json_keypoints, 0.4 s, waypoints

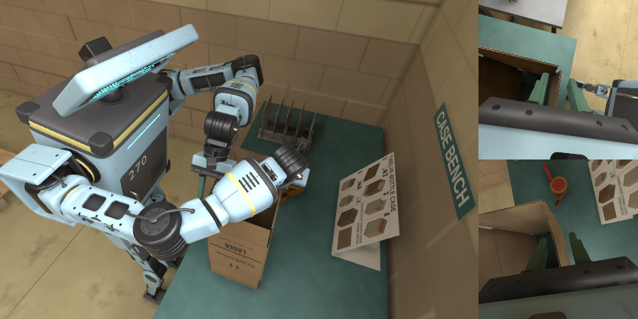R 545 48 437, 0 50 -87, 100 0 0, 40. L 356 -97 439, 0 -49 -87, -100 0 0, 36. Base. Camera 569 -507 1070, -21 66 -72, 94 33 4
{"right": {"points": [545.1, -12.0, 540.6, 515.3, 47.7, 436.5, 574.9, 47.9, 436.6]}, "left": {"points": [355.6, -38.2, 543.3, 328.3, -97.5, 438.8, 384.0, -97.4, 439.1]}, "base": [0.0, 0.0, 0.000]}

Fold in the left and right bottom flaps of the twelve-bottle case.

{"right": {"points": [545.5, -12.7, 542.1, 515.5, 47.6, 438.3, 575.3, 47.5, 438.2]}, "left": {"points": [356.1, -38.6, 543.4, 326.4, -97.5, 438.8, 386.3, -97.9, 439.2]}, "base": [-0.3, -0.2, 0.000]}
